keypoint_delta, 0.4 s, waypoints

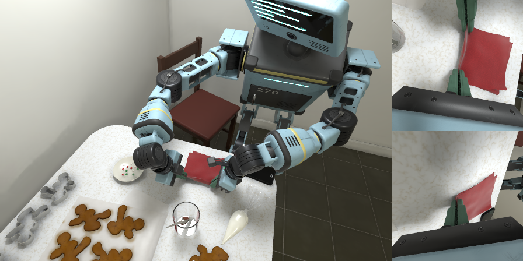R -24 700 467, 47 85 25, 27 -41 87, 3. L 89 698 434, -40 90 16, 29 -4 96, 3. Camera 722, 2 70 71, 100 -4 0

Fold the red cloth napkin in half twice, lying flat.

R500500500500501500500501500 L500500499501500504498500495
